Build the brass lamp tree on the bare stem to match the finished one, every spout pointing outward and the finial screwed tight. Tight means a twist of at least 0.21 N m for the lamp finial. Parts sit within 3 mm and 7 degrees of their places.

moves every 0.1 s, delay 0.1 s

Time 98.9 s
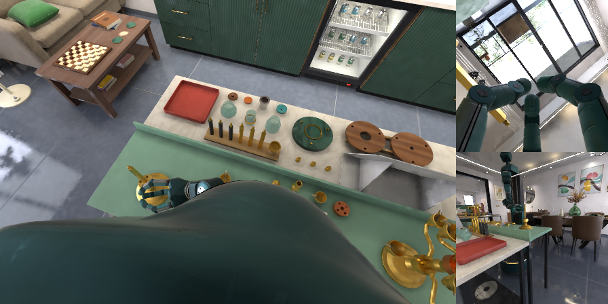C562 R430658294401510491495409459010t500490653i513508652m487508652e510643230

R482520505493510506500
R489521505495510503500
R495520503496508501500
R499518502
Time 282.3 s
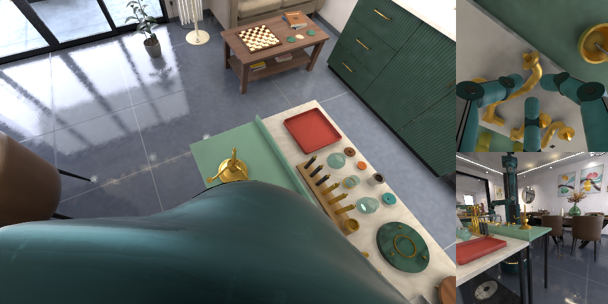C562 R569719213497600502450497587023t500480653i517510653m483510653e502645249

R505500501499511499500
R504500501500512499500
R504501501500512500500
R504501502500511500500
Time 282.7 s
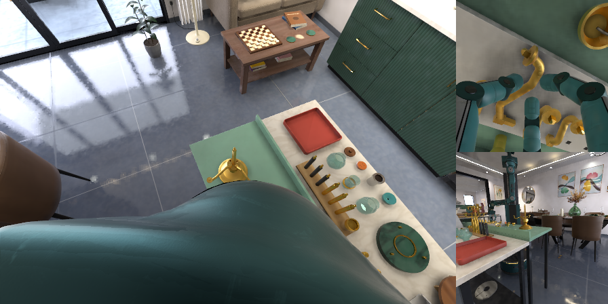C562 R571719213498600502465498594023t500480653i517510653m483510653e504645248

R504501502499511499500
R504501503499511499500
R504501502499511500500
R504502502500511500500
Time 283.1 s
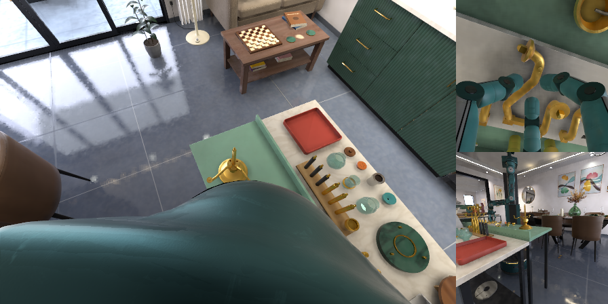C562 R573719214499600501481499598023t500480653i517510653m483510653e507645247

R504503501500511500500
R503503501500510499500
R503502501499508499500
R502502501499507500500
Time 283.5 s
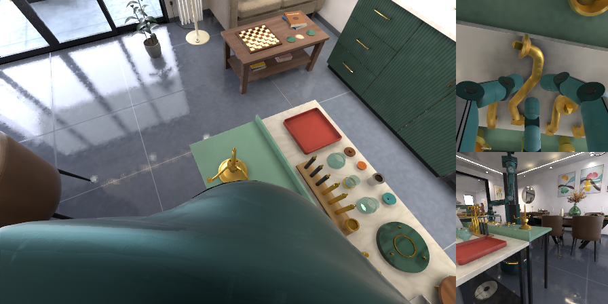C562 R574720215500600501496499600023t500480653i517510653m483510653e511644246

R502501501500505500500
R502500501500505500500
R502500501500504500500
hold
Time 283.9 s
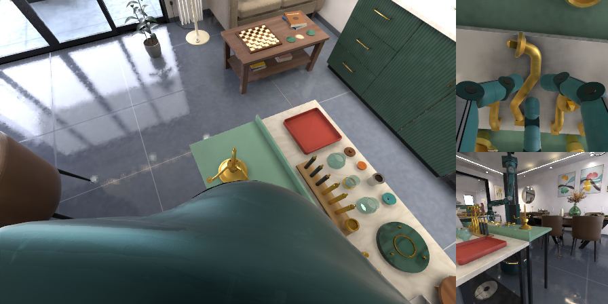C562 R575721215500600500504500600023t500480653i517510653m483510653e513644246

R500501500500501500500
hold
hold
hold
R500501500
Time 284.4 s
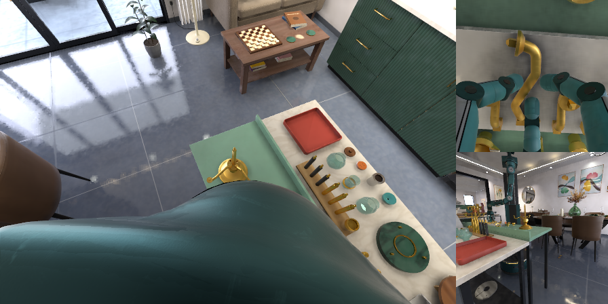C562 R575721215500600500505500600023t500480653i517510653m483510653e514644246

R500503500
R500505500
R500506500500501500500
R500505500
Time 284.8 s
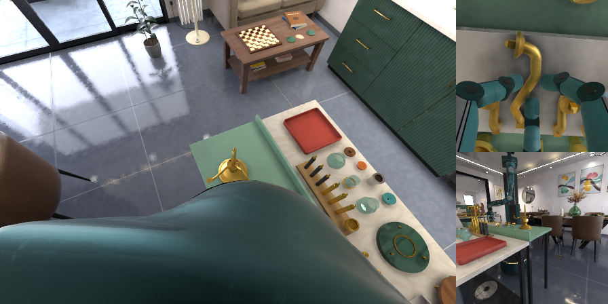C562 R575722215500600500505500600023t500480653i517510653m483510653e515644246

R500505500
R500504500
R500503500
Rt500501500
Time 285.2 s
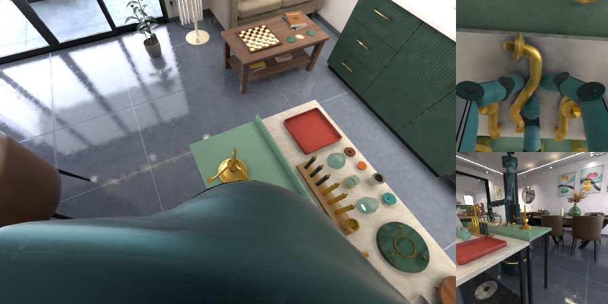C562 R575724215500600500506500600023t500480653i517510653m483510653e516644246

Rt500501499
Rt500502499i501500500
hold
Rt500499500
Ri501501500
hold
R500501500
Rt500500501i500500501
hold
Ri499499501m498501501
Ri499499501
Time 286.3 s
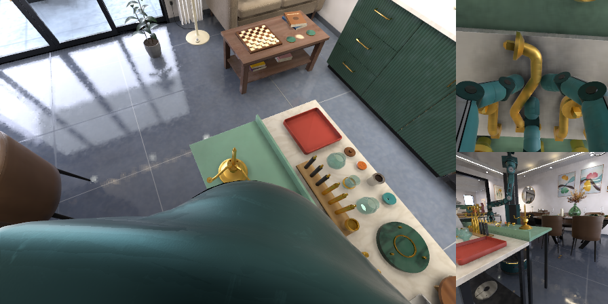C562 R575724215500600500506500600023t500481653i517510653m483510653e516644246

Rt500499500
Rt500505501i496498500m504498500
hold
Rt500505501i496498500m504498500
R500502501t500506500i496498500m504498500
Rt500506500m504498500
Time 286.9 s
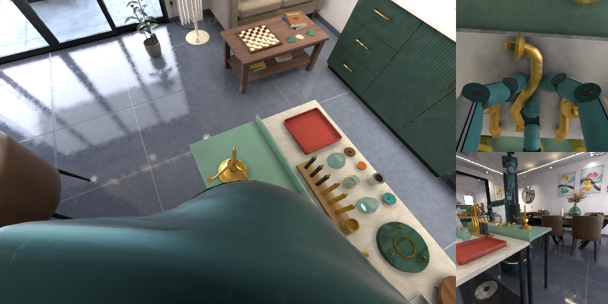C562 R576723215500600499506501600018t500483654i515509654m484509654e516644246

Rt500507499i496498500m504498500
Rt500510497m504498500
Rt500513495i495497500
hold
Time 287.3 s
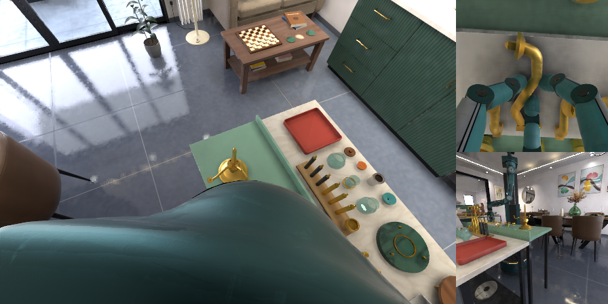C562 R576723215500600499506501600017t500484656i515508655m484509655e516644246

Rt500512494m507496498
Rt500515492i498498499
Rt500517492
Rt500517491
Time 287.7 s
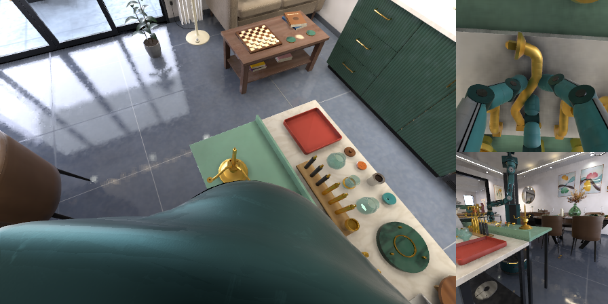C562 R576723215500600500506500600016t500485655i514508656m484509656e516644246

Rm504497498
Ri498498500m503498499
R499503502
R499502501
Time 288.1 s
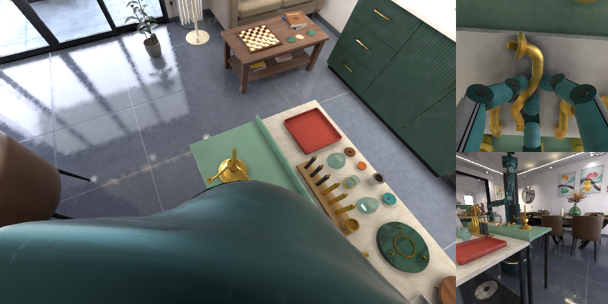C562 R576723215500600500506500600016t500485655i514508655m485509655e516644246

hold
R499501501t500509497
Rt500513495
R499500501t500514494
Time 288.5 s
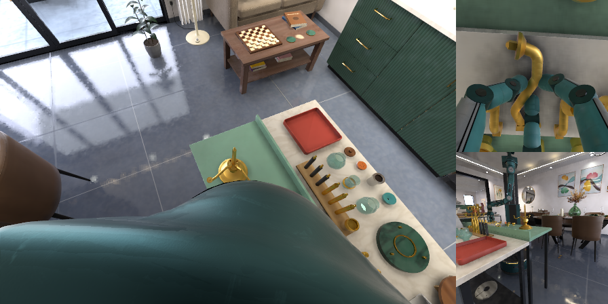C562 R575723215500600500506500600016t500485655i514508656m484509656e515644246

R499499501t500517492i499499500
R499498501t500517491
R500497500i497499499
R500497500
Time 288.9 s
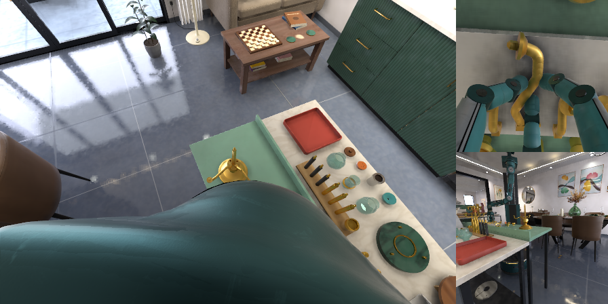C562 R575722215500600500506500600017t500486655i515509657m484509656e515644246

R500497500
hold
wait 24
R500498500
R500497500
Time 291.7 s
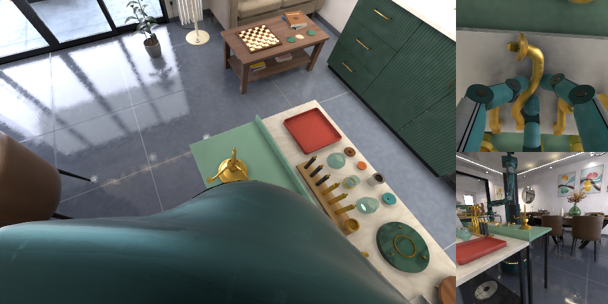C562 R575722215500600500506500600017t500486654i515509657m484509656e514644246

R500496500
R500495501
R500494501
R500493500
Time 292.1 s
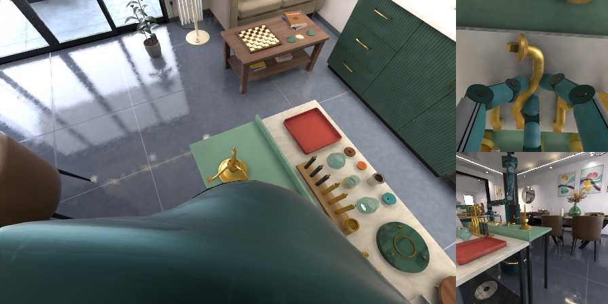C562 R575720215500600500506500600017t500486654i515509657m484509656e514644246

R499493500
R499492500
R500491500
R501491499
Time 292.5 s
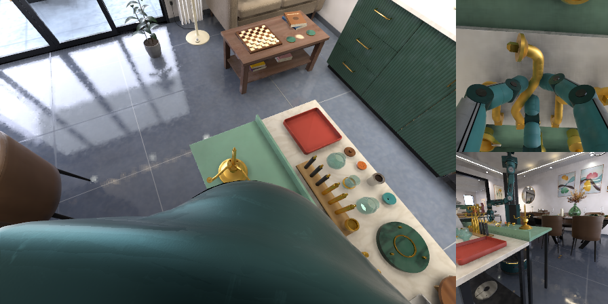C562 R575718215500600500506500600017t500486654i515509657m484509656e513644246

R500491499
R500491500
R500492500
R500493500
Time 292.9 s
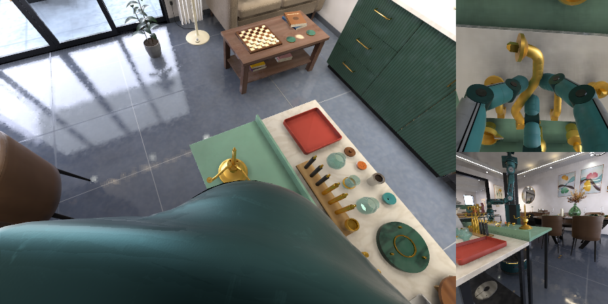C562 R575714215500600500506500600017t500486654i515509657m484509656e512644246

R500493500
R500494500
R500495500
R500496500
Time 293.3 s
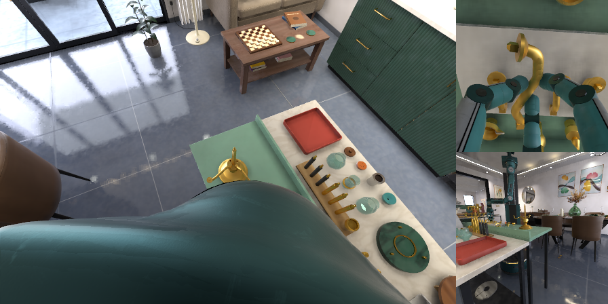C562 R575711215500600500506500600017t500486654i515509657m484509656e512644246

hold
hold
hold
R499500501
R499499503
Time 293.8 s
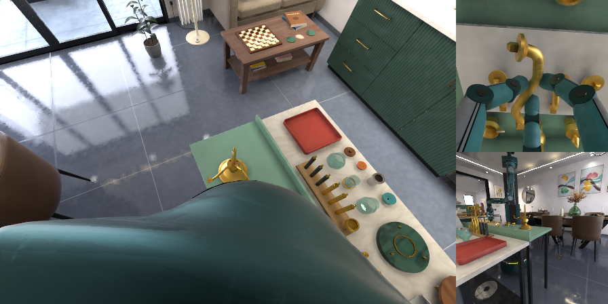C562 R575711215500600500506500600017t500486654i515509657m484509656e512644246

R498499504
R499499505
R498499506
R497499507
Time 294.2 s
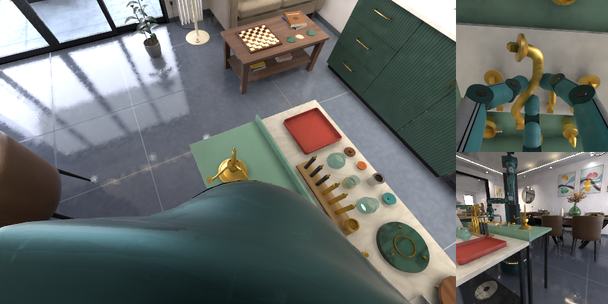C562 R575710217500600500506500600017t500486654i515509657m484509656e511644247

R496499508500499500500
R496498509
R496498510
R496499511500499500500
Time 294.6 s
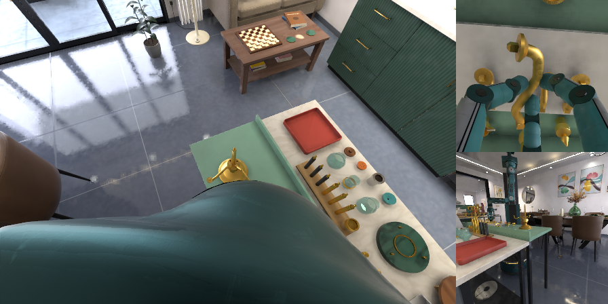C562 R573710220500600500505500600017t500486654i515509657m484509656e509645247

R495499513
R495499514501499500500
R495499514501499500500
R495500515500499500500
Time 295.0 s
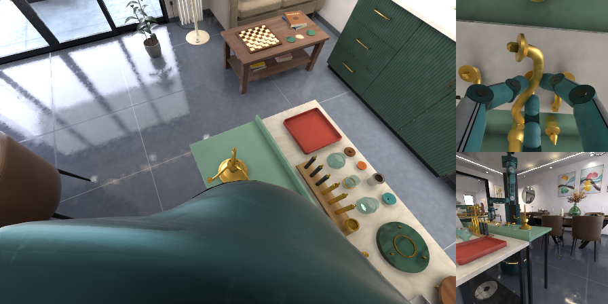C562 R571710225500600500503500600017t500486654i515509657m484509656e507645248

R495500515500498500500
R496500515
R496500515
R495500515500499500500
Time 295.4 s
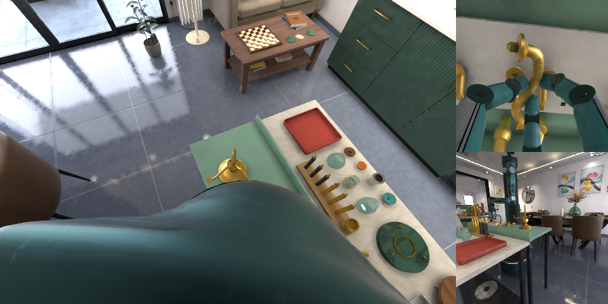C562 R569710232500600500502500600017t500486654i515509657m484509656e504645248

R495500514500498500500
R495499514
R497499515501498500500
R498499516
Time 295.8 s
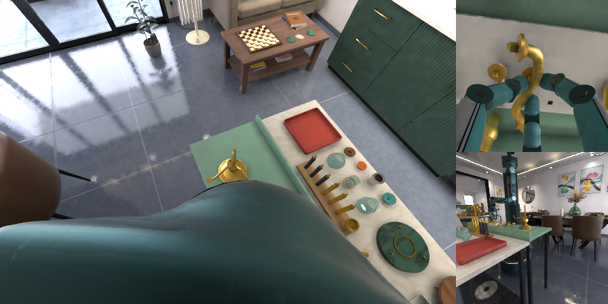C562 R567710238500600500500500600017t500486654i515509657m484509656e502645248

R497500516500498500500
R497500516500498500500
R497500515
R498500514501498500500
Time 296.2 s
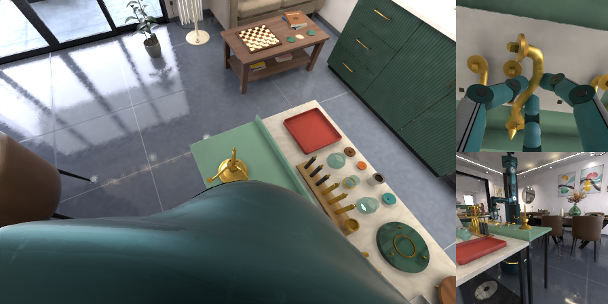C562 R566710245500600500497500600017t500486654i515509657m484509656e502645248

R499501514
R501502515500498500500
R504503514
R506504513500499500500
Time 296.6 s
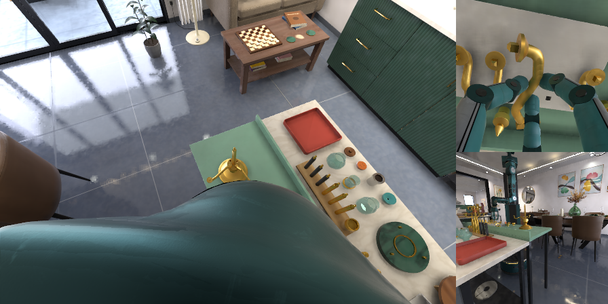C562 R566711250500600500494500600017t500486654i515509657m484509656e502645248

R507506513501499500500
R508507512501498500500
R509507510
R509507508500499500500
